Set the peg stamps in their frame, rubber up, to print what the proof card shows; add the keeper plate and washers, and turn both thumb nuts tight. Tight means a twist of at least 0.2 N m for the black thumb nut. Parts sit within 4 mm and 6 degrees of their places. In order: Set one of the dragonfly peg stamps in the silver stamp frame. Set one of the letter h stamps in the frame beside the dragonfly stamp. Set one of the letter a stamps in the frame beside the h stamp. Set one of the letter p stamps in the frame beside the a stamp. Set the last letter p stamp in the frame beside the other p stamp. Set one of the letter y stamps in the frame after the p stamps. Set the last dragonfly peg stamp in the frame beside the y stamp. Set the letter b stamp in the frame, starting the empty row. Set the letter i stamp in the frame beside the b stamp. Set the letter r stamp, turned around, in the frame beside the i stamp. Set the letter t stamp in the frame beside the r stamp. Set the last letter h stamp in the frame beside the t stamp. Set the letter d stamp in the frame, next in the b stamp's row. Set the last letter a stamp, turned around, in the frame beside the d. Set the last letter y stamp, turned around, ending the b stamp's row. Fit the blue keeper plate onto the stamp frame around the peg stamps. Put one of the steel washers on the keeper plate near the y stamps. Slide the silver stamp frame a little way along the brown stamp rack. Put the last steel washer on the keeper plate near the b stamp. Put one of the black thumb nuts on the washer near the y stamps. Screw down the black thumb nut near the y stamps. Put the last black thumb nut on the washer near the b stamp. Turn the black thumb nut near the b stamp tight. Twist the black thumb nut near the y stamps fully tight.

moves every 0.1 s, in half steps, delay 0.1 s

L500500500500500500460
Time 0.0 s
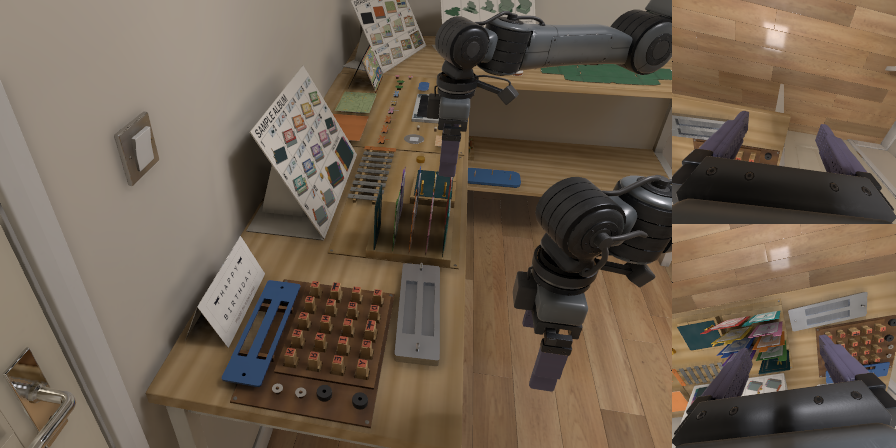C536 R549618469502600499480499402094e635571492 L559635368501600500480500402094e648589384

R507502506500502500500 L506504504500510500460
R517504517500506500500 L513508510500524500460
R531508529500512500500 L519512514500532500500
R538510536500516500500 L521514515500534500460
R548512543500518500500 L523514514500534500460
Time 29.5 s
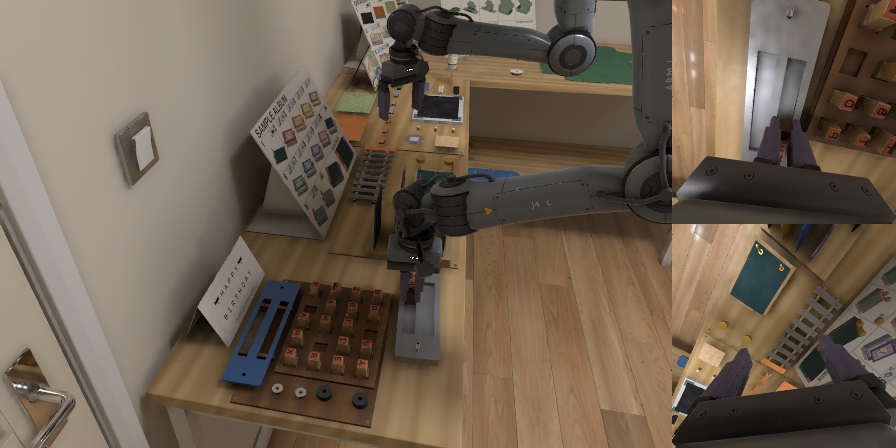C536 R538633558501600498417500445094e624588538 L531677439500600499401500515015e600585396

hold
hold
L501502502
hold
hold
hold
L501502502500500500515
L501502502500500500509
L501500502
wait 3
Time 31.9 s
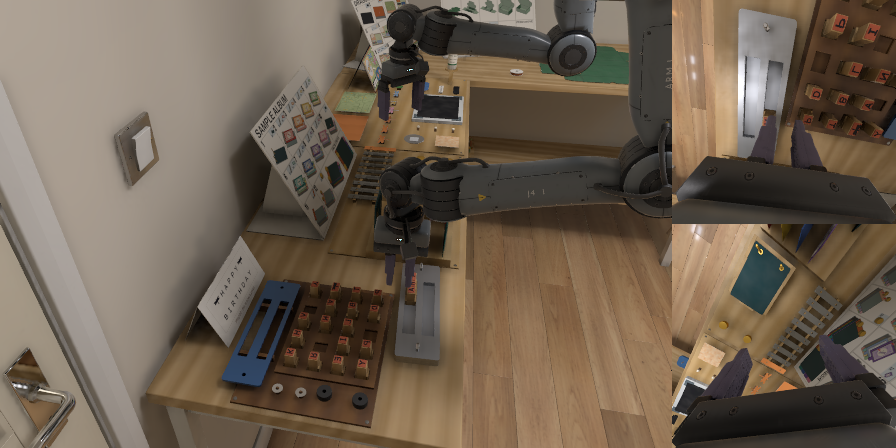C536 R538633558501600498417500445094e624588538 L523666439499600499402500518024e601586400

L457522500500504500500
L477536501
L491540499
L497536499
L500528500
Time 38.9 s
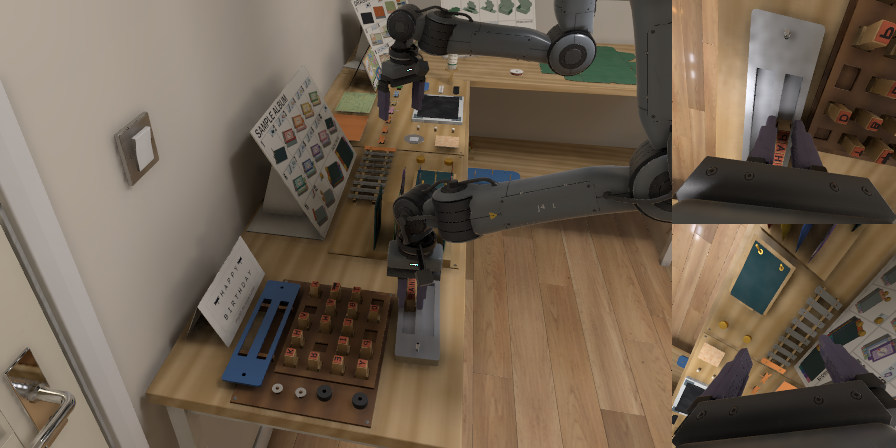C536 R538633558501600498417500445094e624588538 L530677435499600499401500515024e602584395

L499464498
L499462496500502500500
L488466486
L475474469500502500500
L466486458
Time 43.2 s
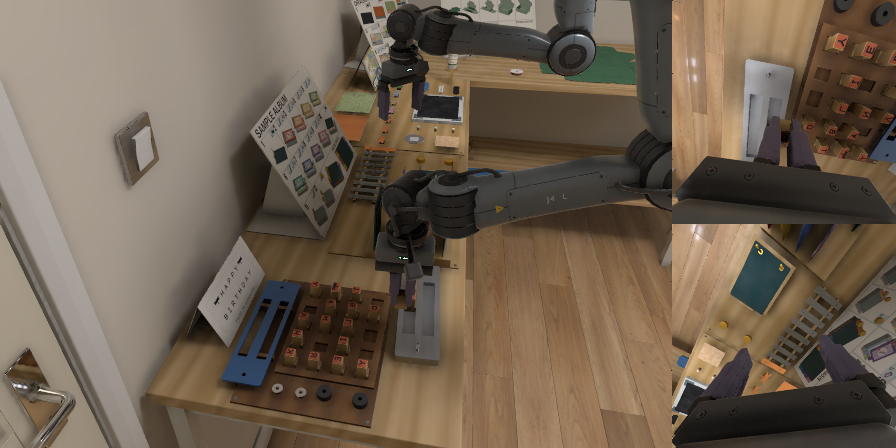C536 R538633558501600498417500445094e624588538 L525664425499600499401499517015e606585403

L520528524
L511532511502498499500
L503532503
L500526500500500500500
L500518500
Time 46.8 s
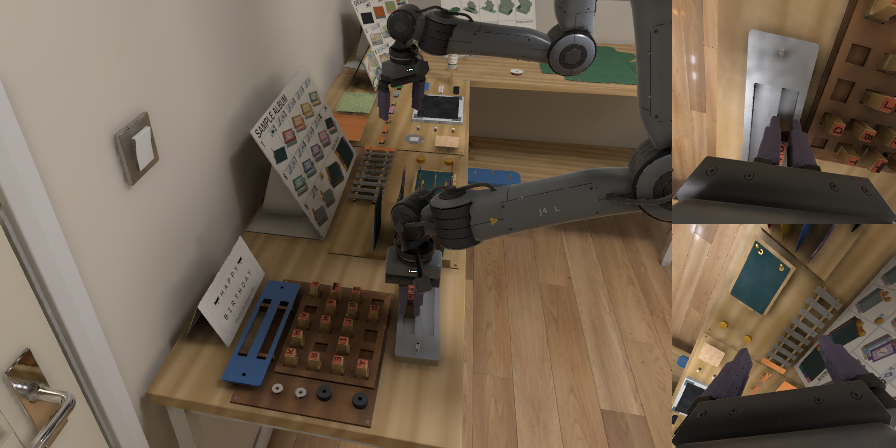C536 R538633558501600498417500445094e624588538 L529677431500600499401500516015e602584396

hold
hold
hold
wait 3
L502502499
hold
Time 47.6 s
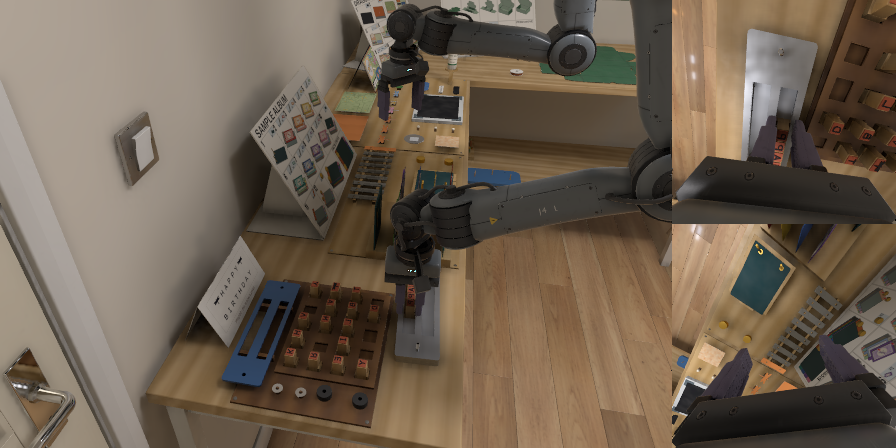C536 R538633558501600498417500445094e624588538 L529677431500600499401500516024e602584396

hold
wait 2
L500484500
L500468500
L499462498
L498462494
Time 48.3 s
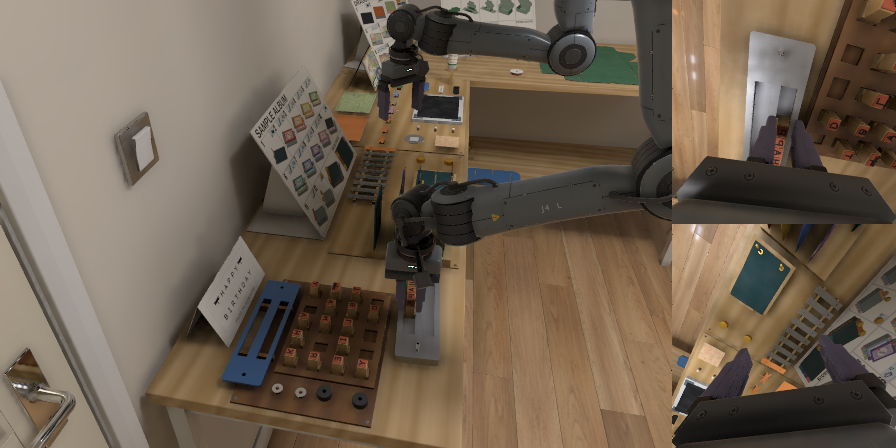C536 R538633558501600498417500445094e624588538 L529674431500600499401500516024e604584396

L485468478
L472476462500502500500
L462488448
L457498440500502500500
L452502433500504500500
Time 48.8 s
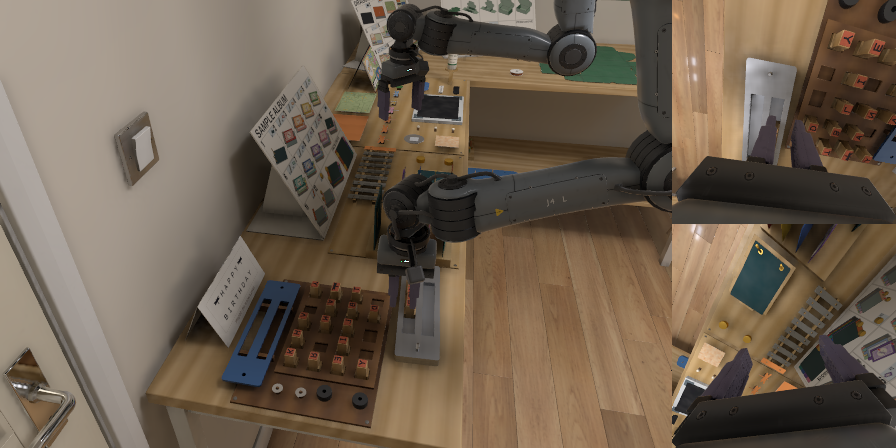C536 R538633558501600498417500445094e624588538 L523666423500600499401500517024e605585402

L448500430
L451498431500502500500e456510513
L454498434e455508507
L459502441498502501500e457506494
L463508450498504501500
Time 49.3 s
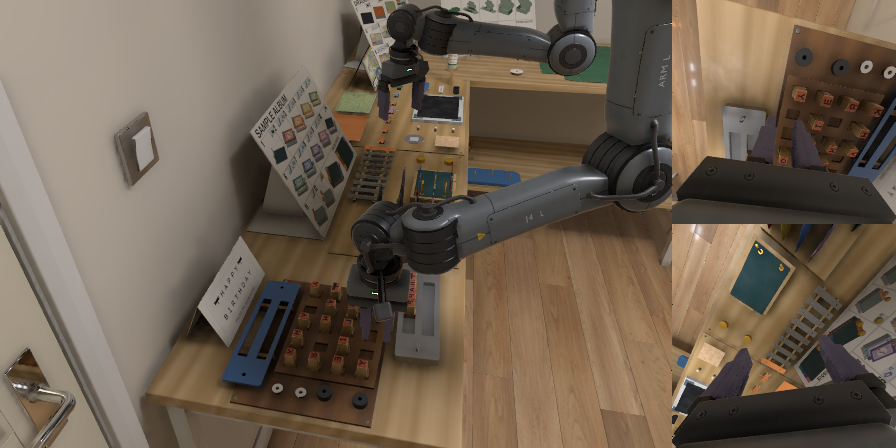C536 R538633558501600498417500445094e624588538 L510666404500600500402500519024e593588407

L476522467
L486536482
L497540493
L499534498
L500528500
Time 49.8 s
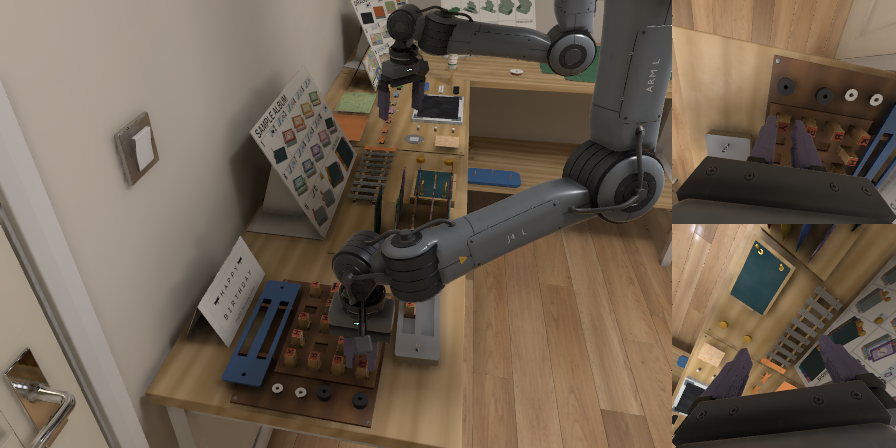C536 R538633558501600498417500445094e624588538 L504673396500600499402500521024e586588400

L500520500
L500510500
hold
L500500500
hold
L500500500500500500476
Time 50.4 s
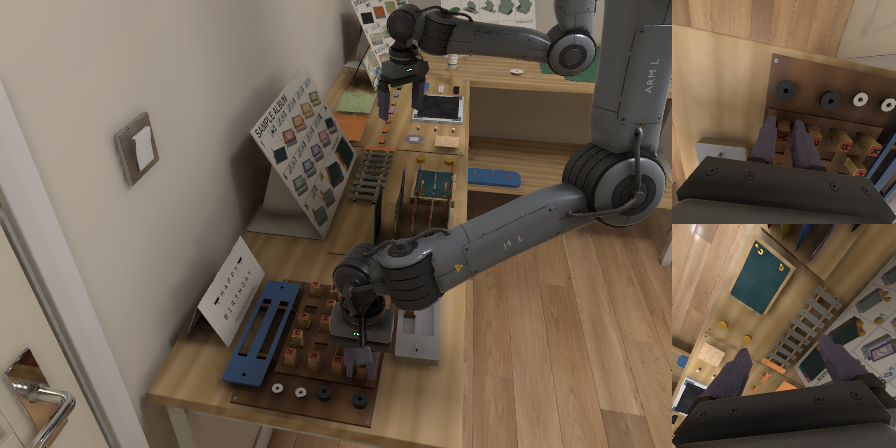C536 R538633558501600498417500445094e624588538 L504678396499600499402500521024e585587398

hold
hold
hold
hold
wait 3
L500486500
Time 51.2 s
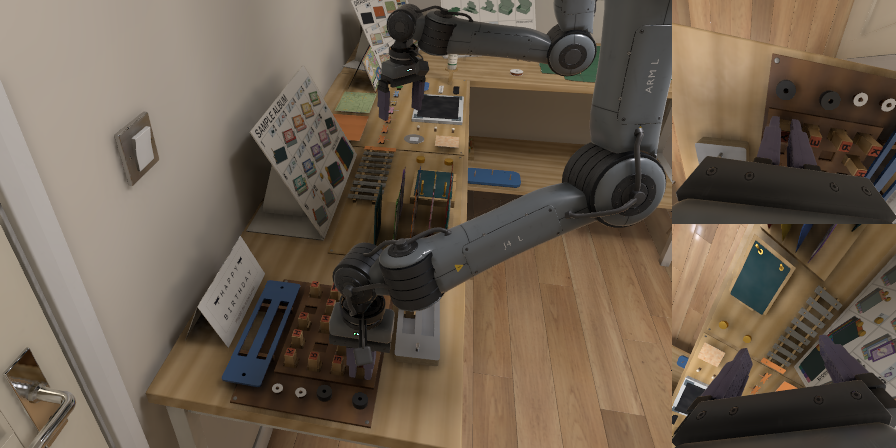C536 R538633558501600498417500445094e624588538 L504678396499600499402500521015e584587398

L502472499
L503462501
L503458503
L510458509
L519462520499498498500
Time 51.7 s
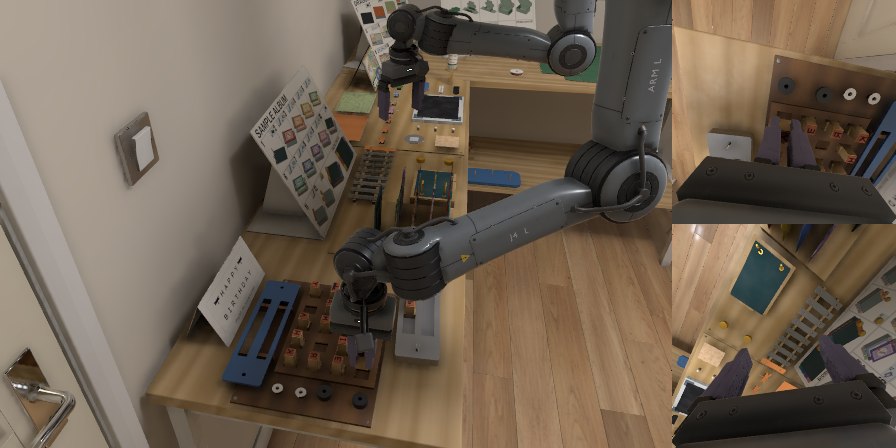C536 R538633558501600498417500445094e624588538 L505670396499600499402499521015e587588401

L531478539
L539494553500498500500
L548502561500496500500
L551502562
L550500560502498499500
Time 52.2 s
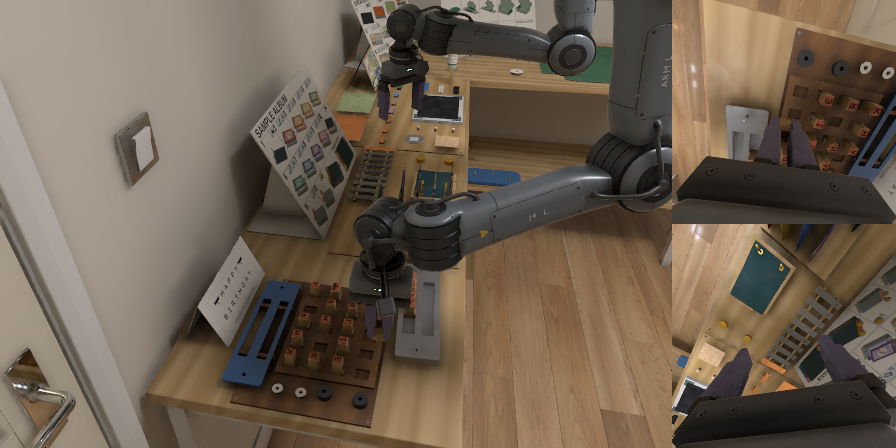C536 R538633558501600498417500445094e624588538 L514665408500600499402500519015e597587406

L548500554502498499500
L541504548500498500500
L533508540500498500500
L525518531
L517528521
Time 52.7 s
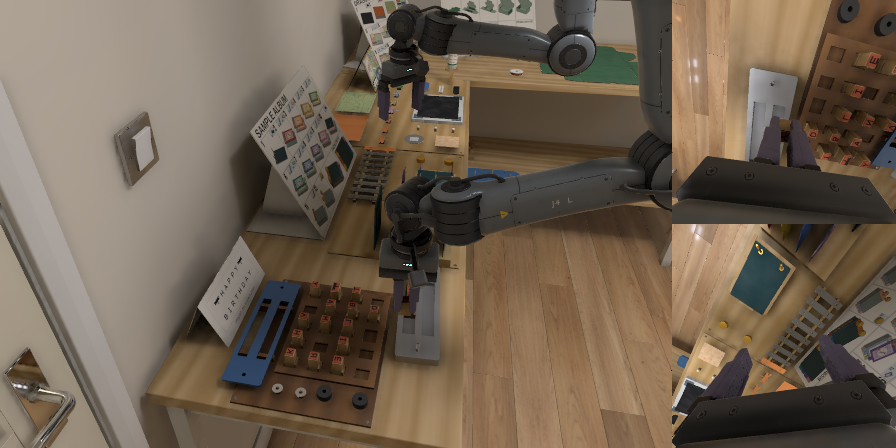C536 R538633558501600498417500445094e624588538 L526666422500600499401500517015e607584401

L509532512
L504530505e494500490
L501522504
L501516504
L498510501
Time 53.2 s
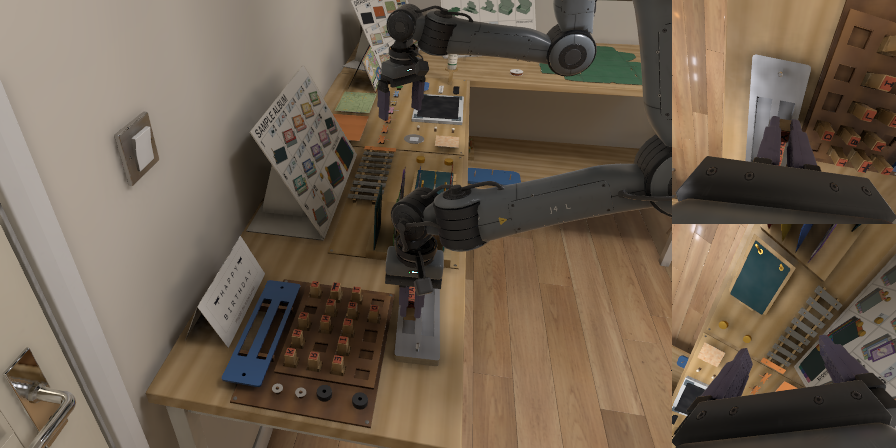C536 R538633558501600498417500445094e624588538 L529673425500600499401500516015e606584397

hold
hold
hold
L498500501
L499502503500498500500
L500504504
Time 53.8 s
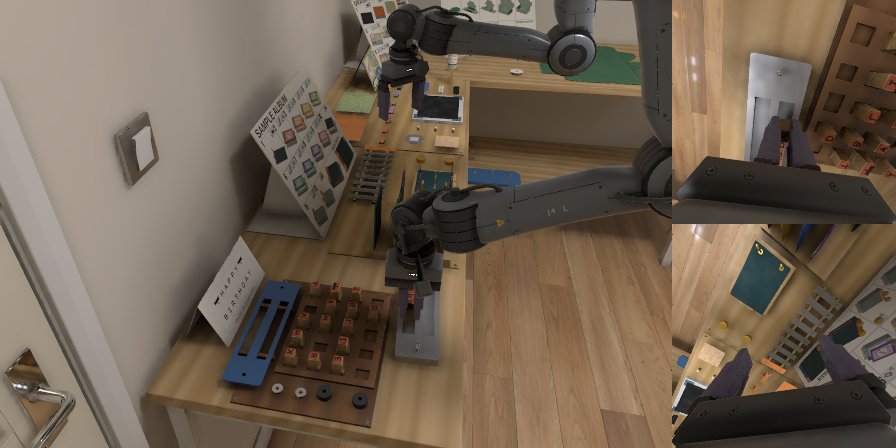C536 R538633558501600498417500445094e624588538 L528674425500600499401500516015e605584396

L499504503
L500504500
L500506500
L500508500
L498508501
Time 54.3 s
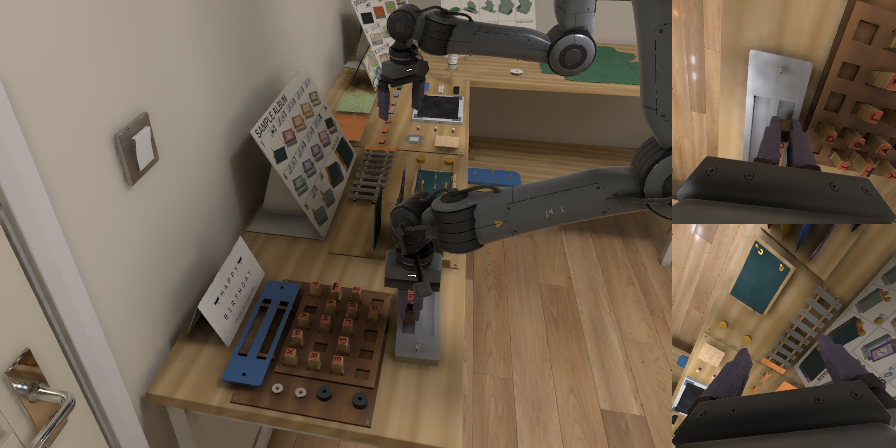C536 R538633558501600498417500445094e624588538 L528675426500600499401500516015e604584396

L499510503
hold
L498502501
hold
hold
hold
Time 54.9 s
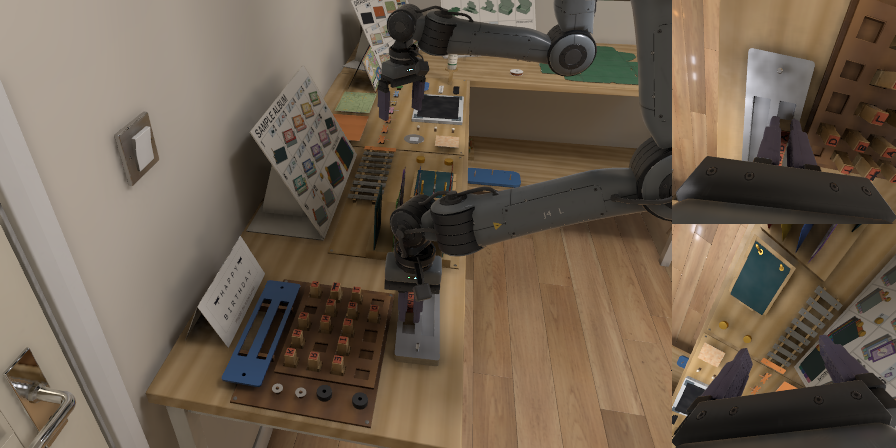C536 R538633558501600498417500445094e624588538 L528677426500600499401500516015e603584396

L499502503
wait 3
L498500501501500502514
L498500501501500502509
hold
L499500503500500500500
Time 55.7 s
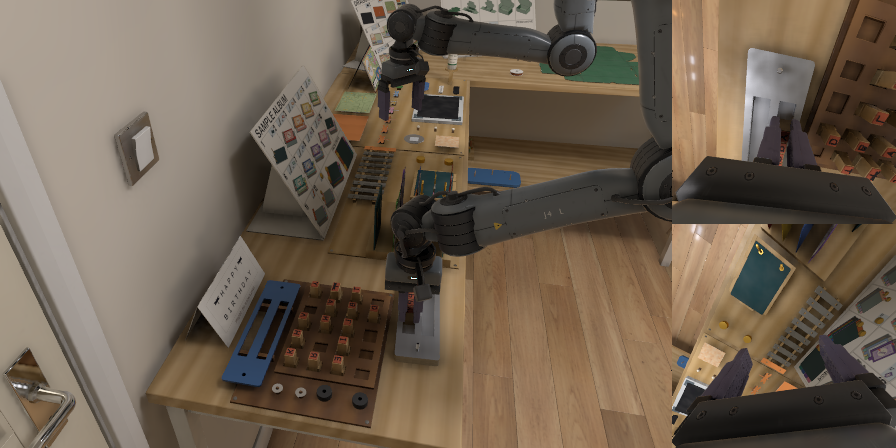C536 R538633558501600498417500445094e624588538 L528677426500600499401500516015e603584395

hold
hold
hold
hold
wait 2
L500488500
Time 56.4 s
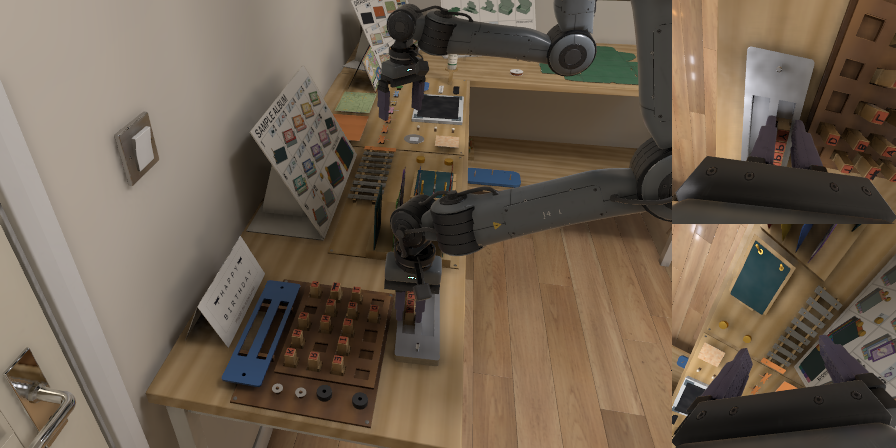C536 R538633558501600498417500445094e624588538 L528677427500600499401500516024e603584395

L500472500
L498462501
L494460502
L479466513500502500500
L463474521
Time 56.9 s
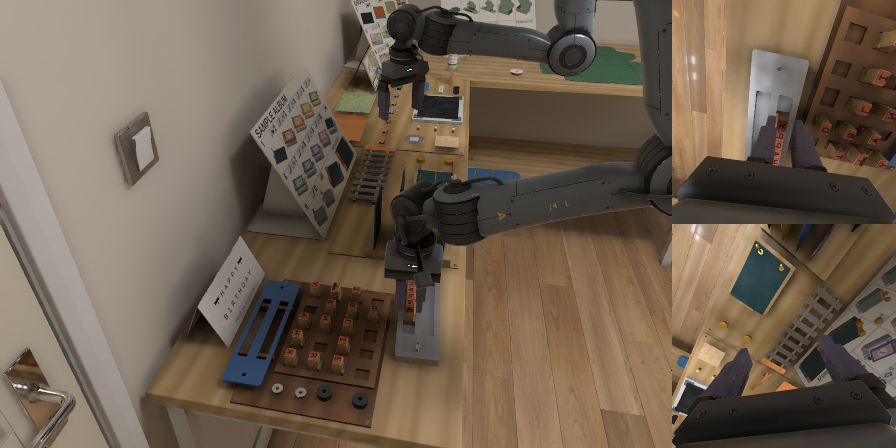C536 R538633558501600498417500445094e624588538 L528670427499600499401500516024e606584398

L445486529500502500500
L437496532
L432500536500504500500
L431500538
L433500538500502500500
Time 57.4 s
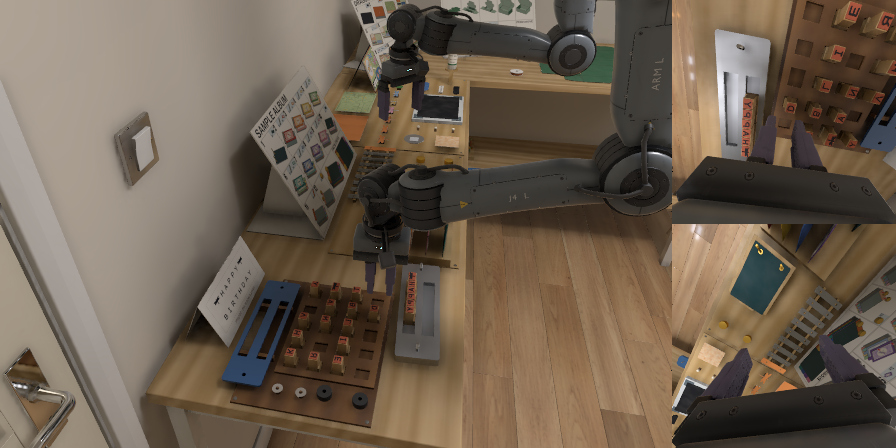C536 R538633558501600498417500445094e624588538 L513666435499600499402500518024e593588405

L436500534500502500500
L441504530500502500500
L450510525500502500500
L467524515
L485536506
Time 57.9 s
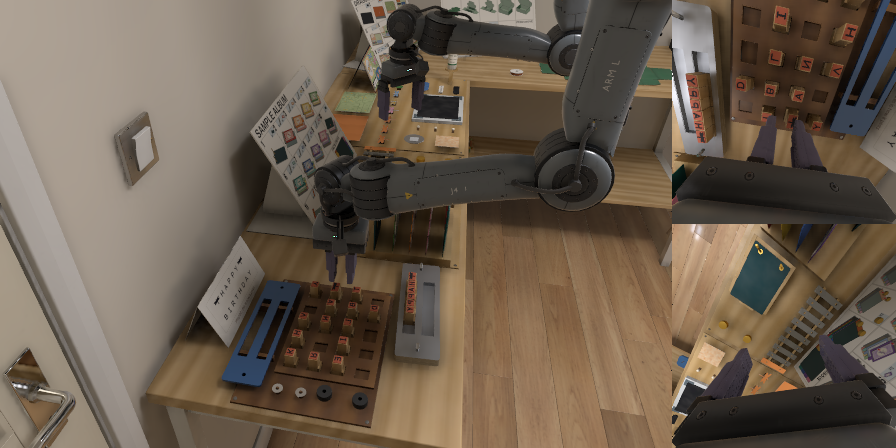C536 R538633558501600498417500445094e624588538 L496667444500600499402500520024e575589410

L496538501
L499532503
L501526502
L499520498
hold
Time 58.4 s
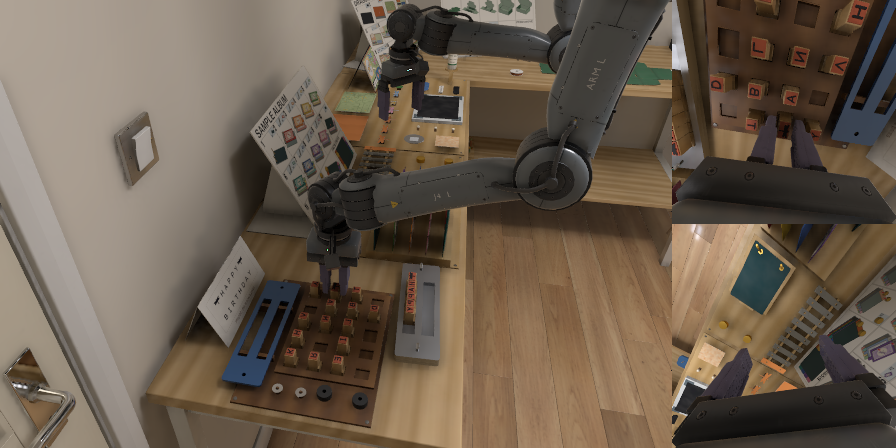C536 R538633558501600498417500445094e624588538 L494676445500600499402500521024e569588410

L500502500
hold
hold
L500500500500502500476
hold
hold
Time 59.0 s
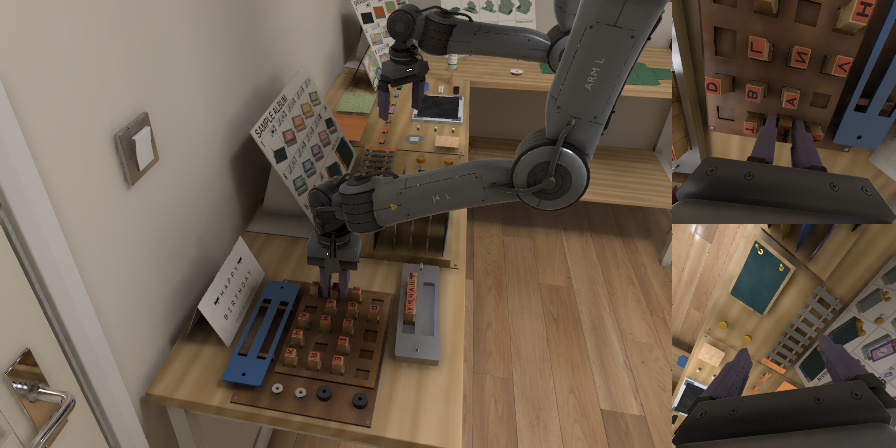C536 R538633558501600498417500445094e624588538 L494678445500600499402500521024e569588409

hold
hold
hold
hold
hold
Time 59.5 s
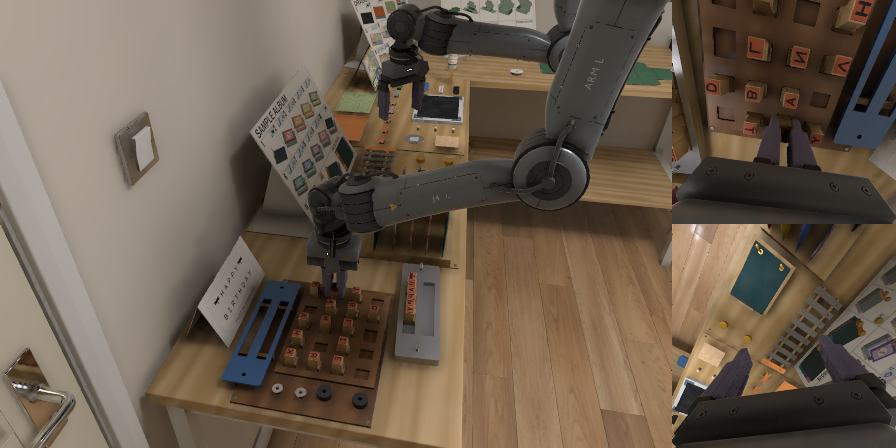C536 R538633558501600498417500445094e624588538 L494678445500600499402500521015e569588409

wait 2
L502484499
L502470499
L502462499
L502456499
L515456490500498500500
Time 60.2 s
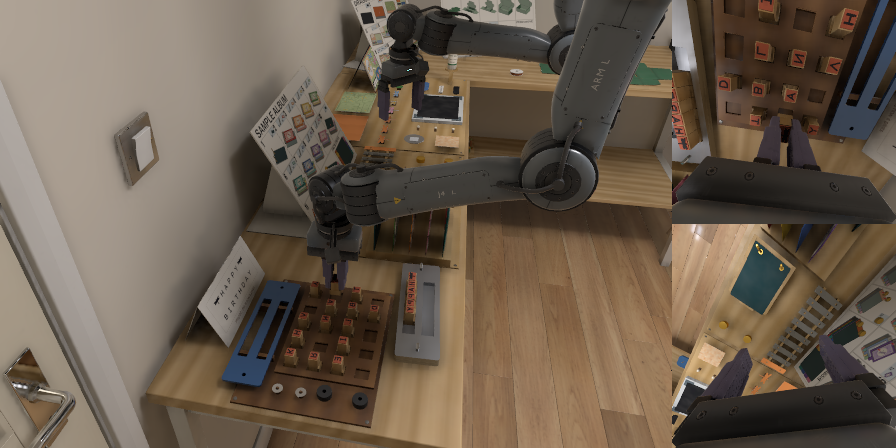C536 R538633558501600498417500445094e624588538 L494671445499600499402500521015e571589410

L532464478
L547480466500498500500
L556494456500496500500
L564500451
L567500452499498498500
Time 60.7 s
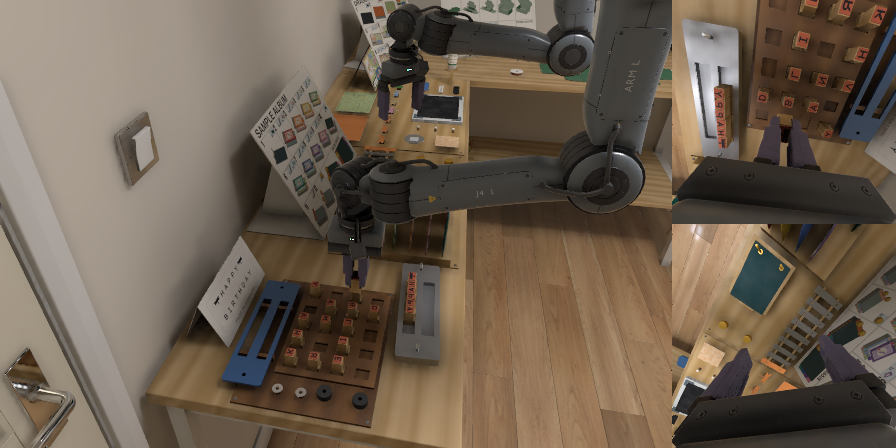C536 R538633558501600498417500445094e624588538 L506664436499600500402499519015e585589408

L565502452499498498500
L561502454500496500500e568484488
L556502458e563484490
L549506465500498500500
L536516472
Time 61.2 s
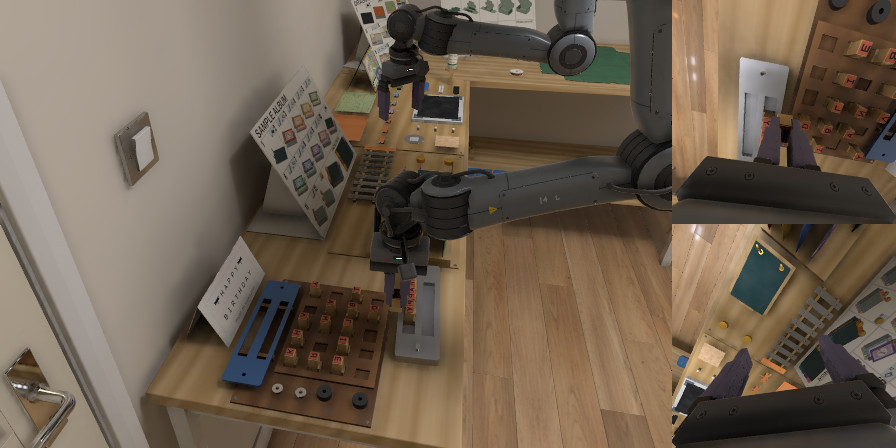C536 R538633558501600498417500445094e624588538 L523665424499600500401500516015e604586404

L527528483
L516532496
L505532502
L499524503
L498516501
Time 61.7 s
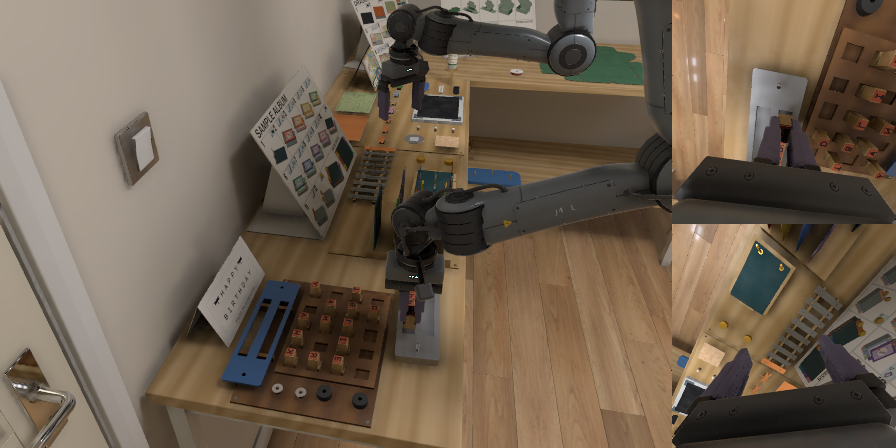C536 R538633558501600498417500445094e624588538 L528672421500600499401500516015e607584398

L501510502
hold
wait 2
L498500501
L498502501
L499504503
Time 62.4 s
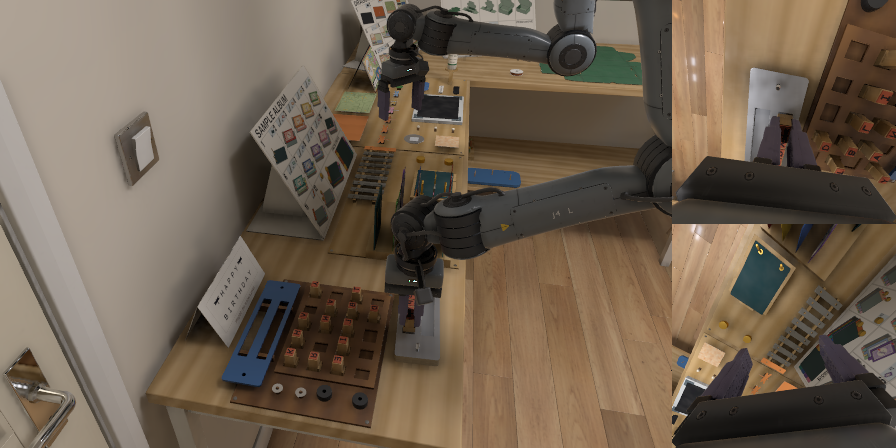C536 R538633558501600498417500445094e624588538 L528674421500600499401500516015e606584397

L499504503
L500504500
L500506500
L501506502
L499506503
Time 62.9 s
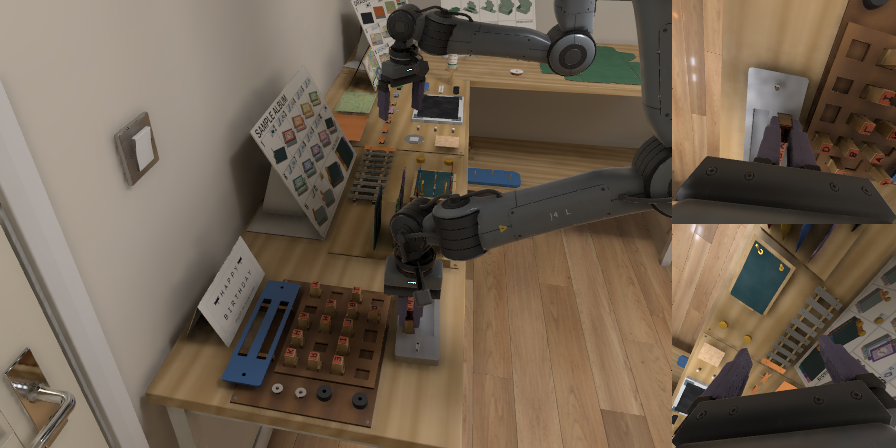C536 R538633558501600498417500445094e624588538 L528675421500600499401500516015e605584396

L500506500
L500504500
L499504498
hold
L500502500
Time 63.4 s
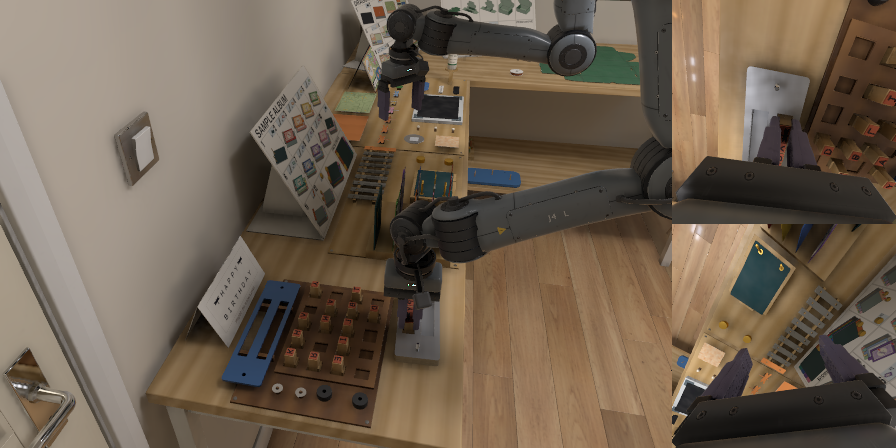C536 R538633558501600498417500445094e624588538 L528677421500600499401500516015e604584396

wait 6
L500500500500500500514
L500500500500500500509
hold
hold
hold
hold
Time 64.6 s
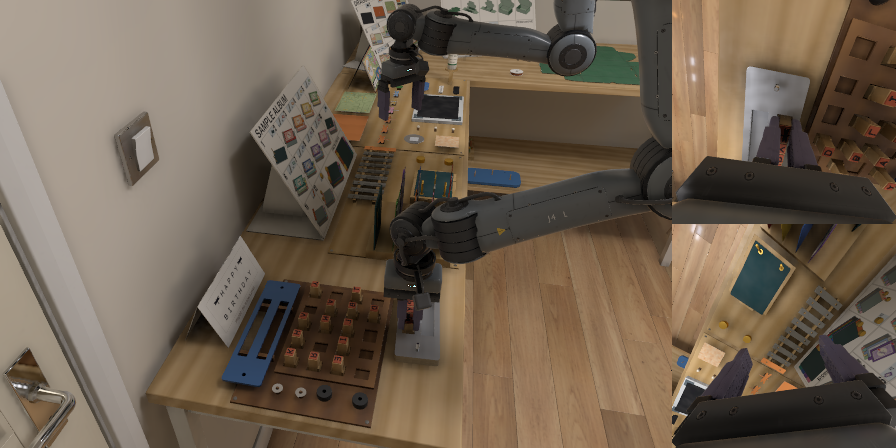C536 R538633558501600498417500445094e624588538 L528677421500600499401500516023e604584396

hold
hold
L499488498
L499474498
L498464501
L493460505
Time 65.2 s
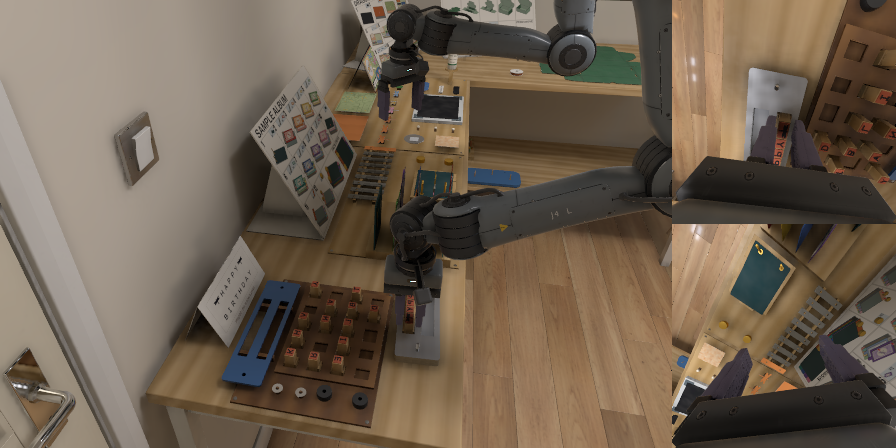C536 R538633558501600498417500445094e624588538 L527673421500600499401500516024e605584397

L480466508500502500500
L463474515
L446486522500502500500
L437496525500504500500
L435500526
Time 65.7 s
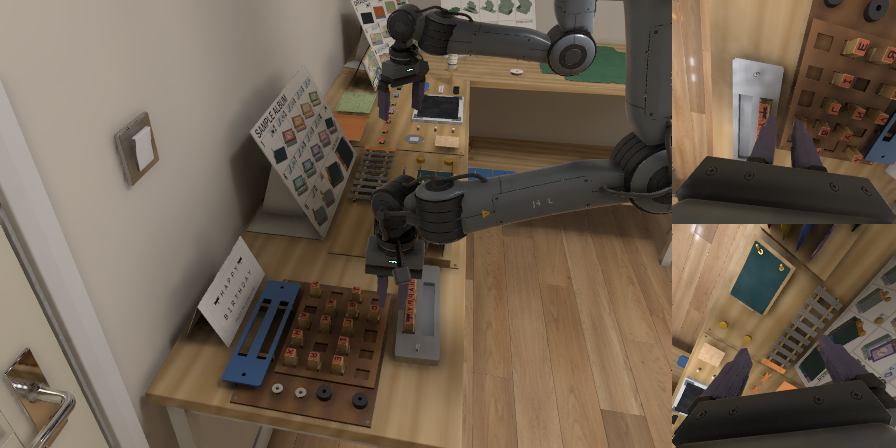C536 R538633558501600498417500445094e624588538 L518666425499600500402499518024e601586403

L437502525500502500500
L444506522500502500500
L453510517500504500500
L472524511
L487536505
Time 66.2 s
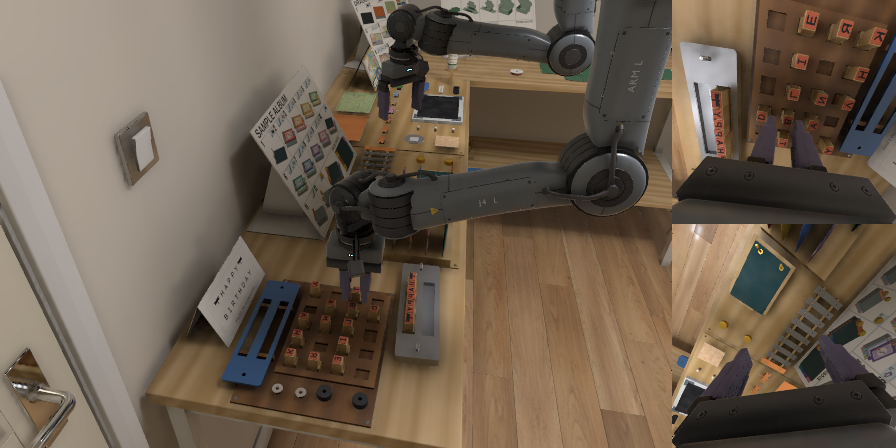C536 R538633558501600498417500445094e624588538 L503668431500600500402500521024e585589406

L498538501
L500532500
L500526500
L500518500
L500510500
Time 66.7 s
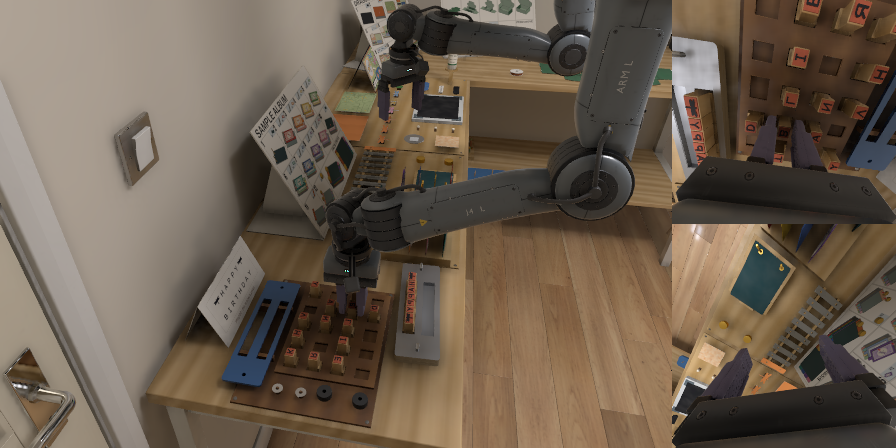C536 R538633558501600498417500445094e624588538 L502677431500600500402500521024e579589404

hold
hold
hold
L500500500500500500476
hold
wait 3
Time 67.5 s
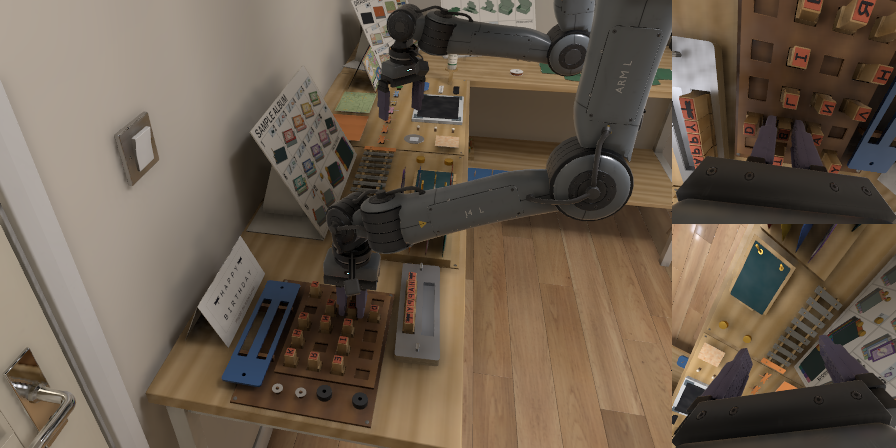C536 R538633558501600498417500445094e624588538 L502678431499600500402500521022e579588403

hold
hold
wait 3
L500484500
L502468499
L500460500
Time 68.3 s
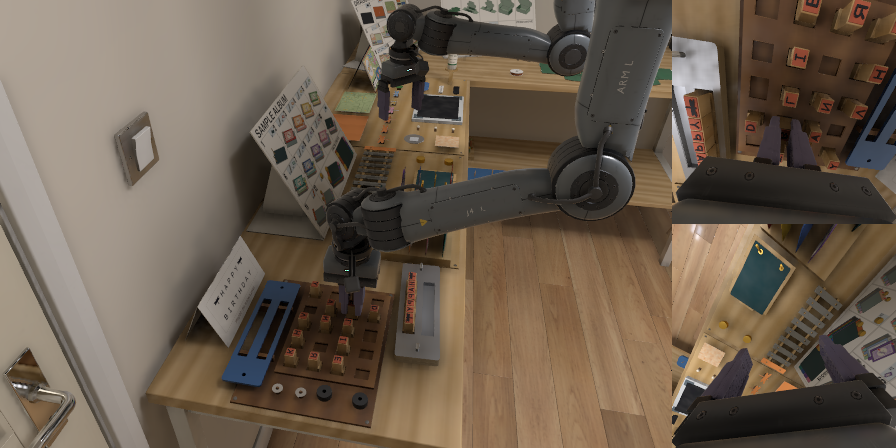C536 R538633558501600498417500445094e624588538 L502677431499600500402499521015e580589403

L503456501
L518458508
L538466515499498498500
L556482523
L568496529500498500500
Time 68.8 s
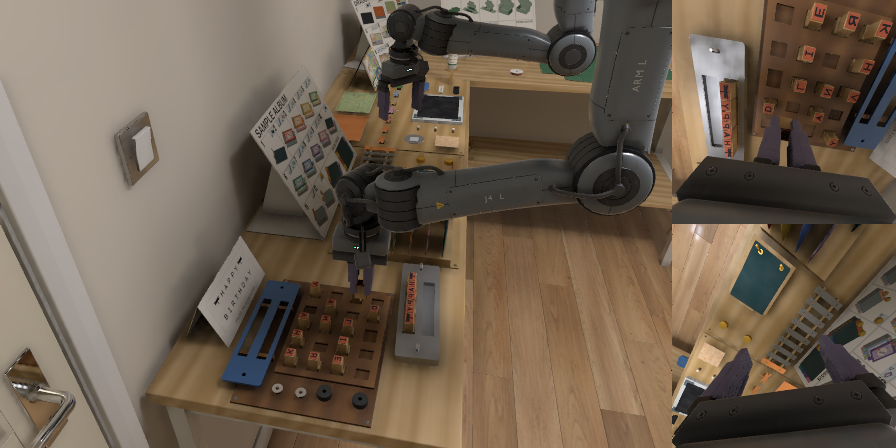C536 R538633558501600498417500445094e624588538 L508665434500600500402500520015e587589407

L576500534500496500500
L580500537
L578500533500498500500
L574500529500498500500e539482463
L567500527500498500500
